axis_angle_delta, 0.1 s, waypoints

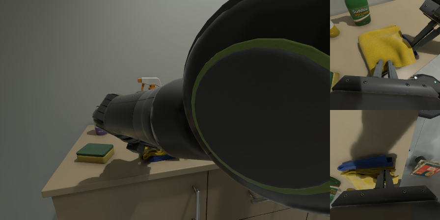R 506 -175 47, 35 33 -88, -69 73 0, 4. L 581 -98 41, 11 -70 -71, -99 -16 -1, 14. Camera 299 244 286, 55 -79 -29, -83 -56 -4

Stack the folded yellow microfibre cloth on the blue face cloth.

right position: 0.0 -0.4 0.6; rotation: -0.67 0.74 -0.09 13.9; gripper: 0.5
left position: 0.0 0.0 -0.1; rotation: 0.32 0.74 -0.59 0.3
